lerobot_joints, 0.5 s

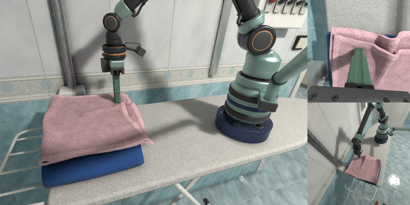R joints -24 31 102 48 -21, 393 176 967, 0 0 -100, -70 71 0, 0. Camera 69 610 1244, 36 -81 -47, -90 -43 5
{"j1.pos": -24.2, "j2.pos": 31.0, "j3.pos": 101.6, "j4.pos": 47.7, "j5.pos": -20.5, "grip.pos": 0}

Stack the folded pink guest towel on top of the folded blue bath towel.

{"j1.pos": -22.0, "j2.pos": 32.7, "j3.pos": 99.1, "j4.pos": 48.4, "j5.pos": -22.6, "grip.pos": 0}
